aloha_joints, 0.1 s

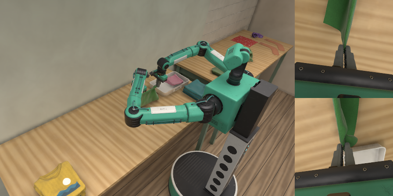R joints 102 8 -100 90 94 -80 -9, 579 72 975, 13 0 -99, 99 0 13, 6. L joints 86 56 -80 109 84 -92 -38, 583 289 974, 13 0 -99, -99 1 -13, 4. Torso joints 592. Base. Camera -303 1157 1946, 53 -58 -62, -70 -71 6
[1.496, 0.970, -1.390, 1.896, 1.459, -1.612, -0.666, 0.04, 1.779, 0.143, -1.743, 1.564, 1.646, -1.405, -0.161, 0.05, 0.592, 0.000, 0.000, 0.000]

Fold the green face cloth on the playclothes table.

[1.457, 1.035, -1.404, 2.018, 1.413, -1.570, -0.608, 0.00, 1.777, 0.152, -1.780, 1.675, 1.594, -1.364, -0.054, 0.03, 0.590, 0.000, 0.000, 0.000]
